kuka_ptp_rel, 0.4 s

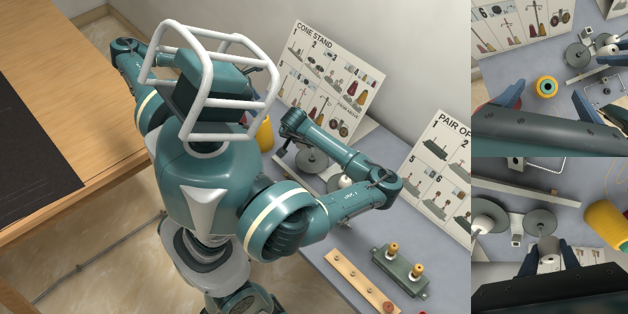R joints 72 9 -89 105 -132 83 70, 415 82 154, 38 19 -90, -44 90 0, 39. L joints 54 84 -66 134 -108 56 18, 386 266 192, 39 -28 -88, -56 -83 1, 92. Torso joints 477. Base. Camera -283 -577 1271, 35 52 -78, 79 -61 -6

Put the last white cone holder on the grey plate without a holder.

R: PTP_REL {A1 0.71, A2 2.74, A3 -0.16, A4 -0.55, A5 1.03, A6 -2.31, A7 -2.36}
R: GRIP(28.1)
L: PTP_REL {A1 -0.19, A2 0.05, A3 -0.13, A4 0.10, A5 -0.29, A6 -0.21, A7 0.14}
